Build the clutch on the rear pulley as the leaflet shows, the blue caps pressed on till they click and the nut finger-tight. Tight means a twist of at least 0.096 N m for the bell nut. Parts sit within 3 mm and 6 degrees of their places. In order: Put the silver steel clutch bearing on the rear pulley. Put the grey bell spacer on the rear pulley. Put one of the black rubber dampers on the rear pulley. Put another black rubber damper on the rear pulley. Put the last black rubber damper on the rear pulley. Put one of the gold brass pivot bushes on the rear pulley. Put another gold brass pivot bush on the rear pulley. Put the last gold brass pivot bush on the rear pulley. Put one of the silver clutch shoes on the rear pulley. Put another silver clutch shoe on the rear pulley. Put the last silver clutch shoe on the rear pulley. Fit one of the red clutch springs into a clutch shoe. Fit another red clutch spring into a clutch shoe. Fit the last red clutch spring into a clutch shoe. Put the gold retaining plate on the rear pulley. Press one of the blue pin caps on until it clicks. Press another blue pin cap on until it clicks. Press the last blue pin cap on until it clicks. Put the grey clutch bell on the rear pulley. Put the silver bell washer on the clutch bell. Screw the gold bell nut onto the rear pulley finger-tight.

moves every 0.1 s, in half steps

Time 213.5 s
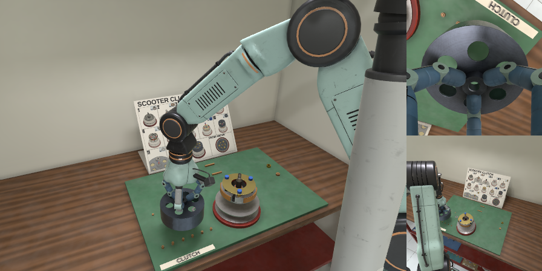C528 R491627390500600500410500457022t500480631i517510631m484509631e553511361

R560440534
R562446536
R564452535
R564454535
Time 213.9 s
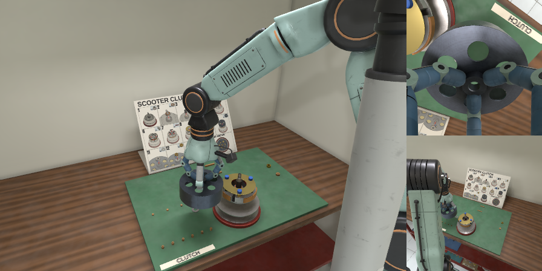C528 R502616396500600500410500457022t500480631i517510631m484509631e565505358

R568454536
R571454539
R570456543
R568460545
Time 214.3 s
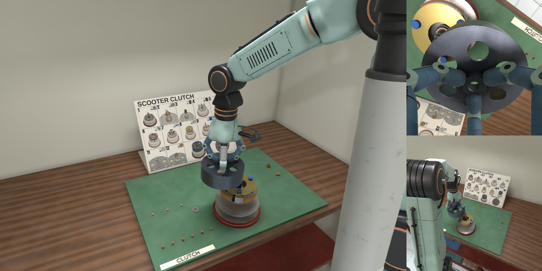C528 R520605406500600500410500457022t500480631i517510631m484509631e576501355

R561476541
R551494534
R533520521
R516542507
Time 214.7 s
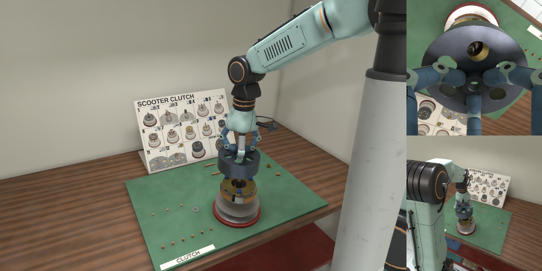C528 R531605413500600500410500457022t500480631i517510631m484509631e579500354

R506552500
R501550499
R503542497
R504528499
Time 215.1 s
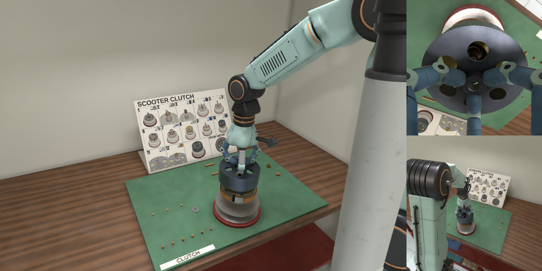C528 R531615413500600500410500457022t500480631i517510631m484509631e576502359

R501514499
R500502500
hold
hold
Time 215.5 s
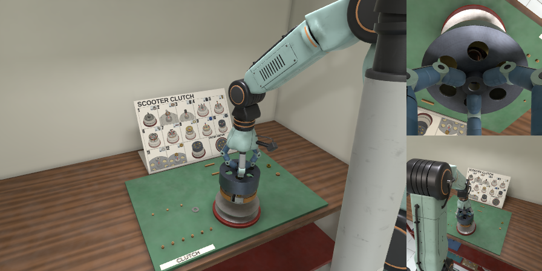C528 R532618413500600500410500457022t500480631i517510631m484509631e575502359

R501504499
R500510497
R500512500
R499512501
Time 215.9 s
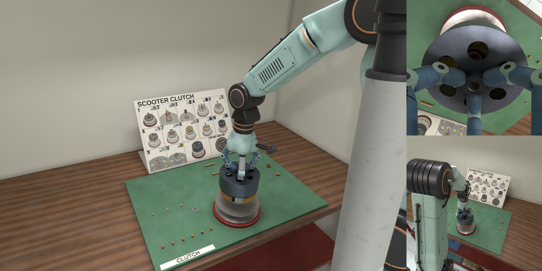C528 R532620413500600500410500457022t500480631i517510631m484509631e574503360

R500514503
R501518501
R500520500
R501518499
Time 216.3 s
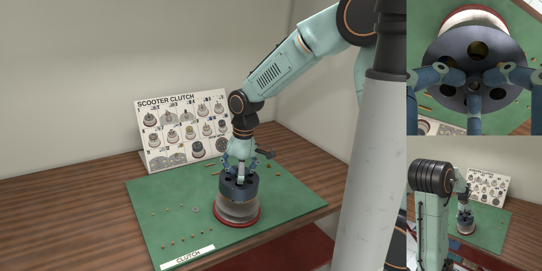C528 R532625413500600500410500457022t500480631i517510631m484509630e572504363

R501514499
R501514499t500504497i493496495m507497496
Rt500501499i497498499m502499499
Rt500499500i501500500m499500500
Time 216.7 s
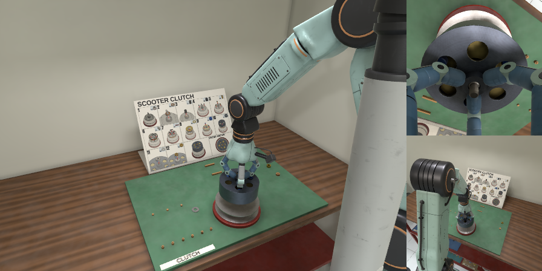C528 R532627413500600500410500457024t500480631i518510631m483509631e571505364

Rt500497500i503502500m497502500
Rt500495500i504503499m496503499
Rt500493501i506504500m494504500
Rt500495501i504503501m495503501
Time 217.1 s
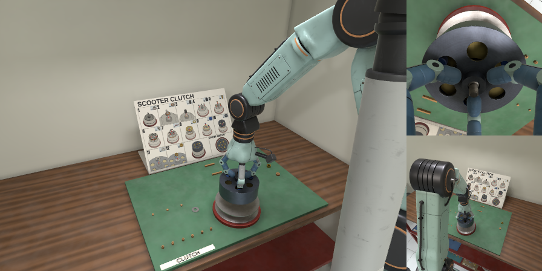C528 R532627413500600500410500457035t500474631i522513631m478512631e572505364

Rm497502502
Rt500499501
Ri501500501
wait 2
R497474500
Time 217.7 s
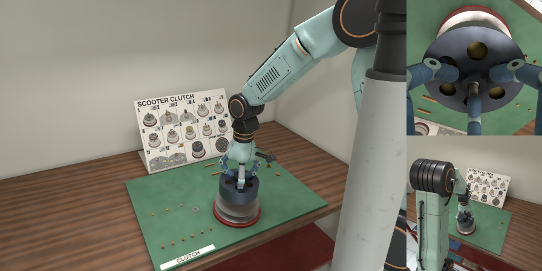C528 R532627413500600500410500457040t500472633i524514633m476514632e572505364

R489448500t500501500
R470438499500506500500t500504498i496498498m504498498
R449444500500518500500t500503500i497499500m502499500
R434474499500546500500t500504499i495497498m505497498
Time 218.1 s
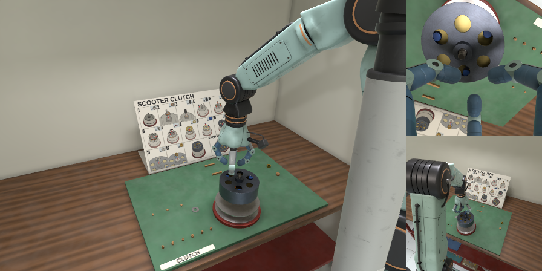C528 R524614413500600501405500468034t500475632i522513632m478513632e573503360

R428510496500572500500t500499501i500500501m499500501
R426530498499584501500t500503499i495497498m505497498
R428540499499586501500t500499501i501501501m499501501
R434552502501578501500m499501501
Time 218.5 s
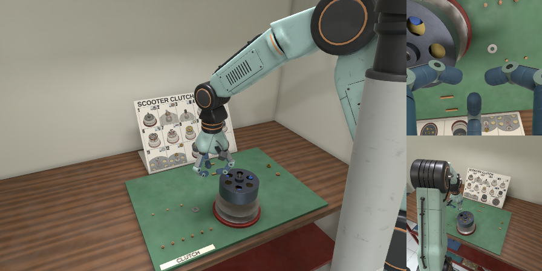C528 R508621412501600500404501529030t500476632i519511632m480511631e563508365

R439562502501568501500
R452574500500540503500
R466582500500512503500
R480582500
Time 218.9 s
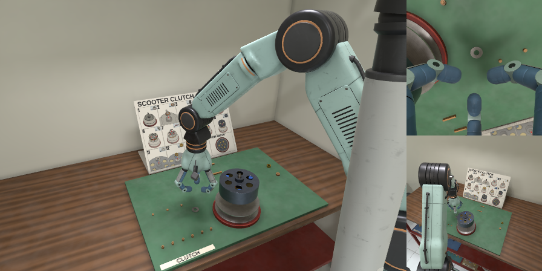C528 R498638412501600500414501552033t500475633i521513632m479512632e551517372

R490574501501500501500
R497556503
R500536500
R500518500
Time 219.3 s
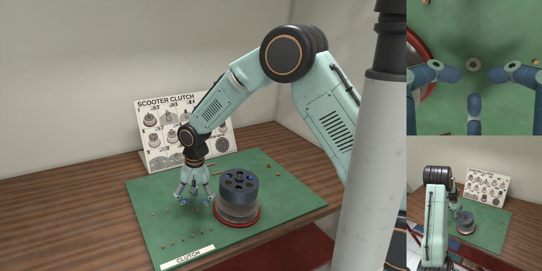C528 R497649413500600500414500552033t500475633i521513632m479512632e546523377

hold
hold
hold
R504518499500508500500
R506536497500514500500
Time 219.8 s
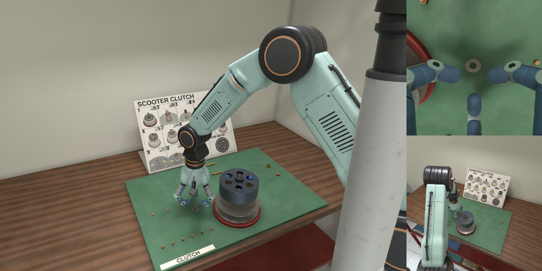C528 R498651413500600500416500554033t500475633i521513632m479512632e545524377

R504542499500510500500
R501538499
R501526499
R500512500
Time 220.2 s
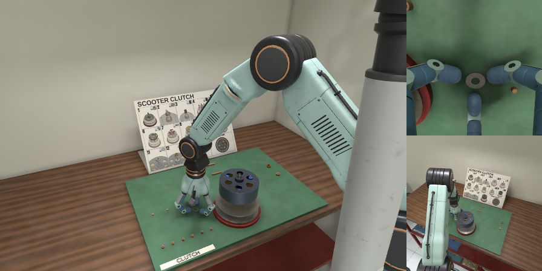C528 R498659412500600500418500558033t500475633i521513632m479512632e542528380

hold
hold
Rt500506500i496497500m504498500
hold
